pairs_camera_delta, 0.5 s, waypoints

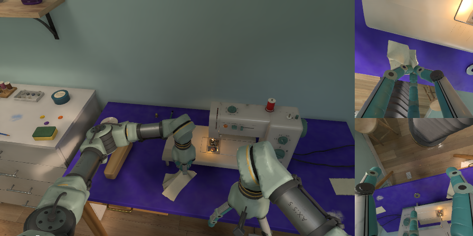R 170 262 647, 5 73 68, -56 -54 63, 142, tips 0 -82 147, 71 41 147, -71 41 147. L 29 203 1003, 6 73 68, 84 -40 36, 2, tips 0 7 148, 8 -5 148, -8 -6 148. Camera 1675, -5 -73 -68

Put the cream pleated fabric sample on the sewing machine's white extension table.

R: position x=+1 y=+0 z=+1 rotation rx=+0.1 ry=+0.0 rz=+0.0 | L: position x=-15 y=-46 z=-49 rotation rx=-0.5 ry=-4.2 rz=-3.7 grip=+13 thumb thumb_x=+0 thumb_y=-20 thumb_z=-12 index index_x=-23 index_y=+14 index_z=-17 middle middle_x=+21 middle_y=+14 middle_z=-16
